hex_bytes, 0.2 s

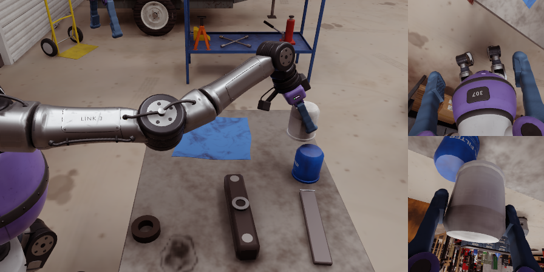R 270 495 787, 49 87 7, -14 0 99, 78. L -278 311 969, 0 100 0, 71 0 -71, 100. Camera 658, 0 58 82, 100 0 0

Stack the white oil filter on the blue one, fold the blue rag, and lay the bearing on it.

7B965585E86A7F0889666800801800800800800000
